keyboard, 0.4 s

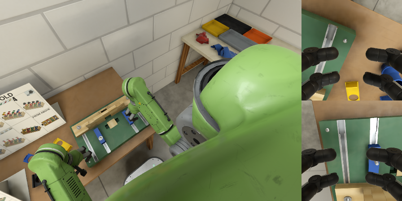R -64 672 303, 0 100 0, -82 0 -58, 36, tips 19 -26 131, 18 26 131, -18 26 131, -18 -26 130. L -335 699 58, -6 100 3, -53 0 -85, 32, tips 19 24 131, 18 -24 131, -18 -24 131, -18 24 131. Base. Camera 813, 0 86 50, 100 0 0

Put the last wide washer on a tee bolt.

R> d1 L> d1 x1 B -1 67 -0.1
